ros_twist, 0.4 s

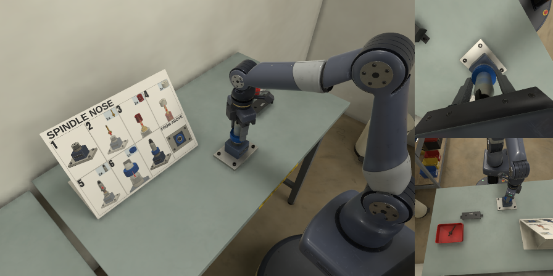R 509 100 113, 0 0 -100, -95 31 0, 54. Base. Camera 66 617 800, 52 -44 -73, -65 -76 0

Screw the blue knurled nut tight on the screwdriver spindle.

twist: {linear: {x: 0.000, y: 0.000, z: 0.000}, angular: {x: 0.00, y: 0.00, z: -1.79}}
gripper: {position: 0.041}
cmd_vel: {linear: {x: 0.000, y: 0.000}, angular: {z: 0.000}}
